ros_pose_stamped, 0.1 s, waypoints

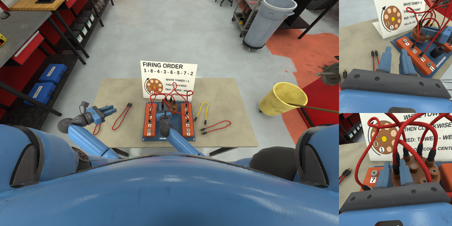R 507 50 131, 93 13 -34, 14 -99 0, 23. L 431 349 224, 66 -61 -44, -68 -73 0, 23. Base. Head 0 63. Camera 93 0 832, 45 0 -89, 0 -100 0
right_pose: {position: {x: 0.5068, y: 0.0497, z: 0.1309}, orientation: {x: -0.816, y: -0.056, z: -0.575, w: 0.038}}
right_gripper: {position: 0.0228}
left_pose: {position: {x: 0.4312, y: 0.3495, z: 0.2235}, orientation: {x: 0.790, y: -0.312, z: 0.492, w: 0.192}}
left_gripper: {position: 0.0228}
base: {forward: 0.0000, left: 0.0000, turn_left: 0.000}
head: {pan: 0.000, tilt: 1.099}

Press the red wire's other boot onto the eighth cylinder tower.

right_pose: {position: {x: 0.4918, y: 0.0497, z: 0.1359}, orientation: {x: -0.816, y: -0.059, z: -0.574, w: 0.039}}
right_gripper: {position: 0.0210}
left_pose: {position: {x: 0.4310, y: 0.3488, z: 0.2232}, orientation: {x: 0.789, y: -0.313, z: 0.492, w: 0.192}}
base: {forward: -0.0005, left: -0.0002, turn_left: 0.000}
head: {pan: 0.006, tilt: 1.097}
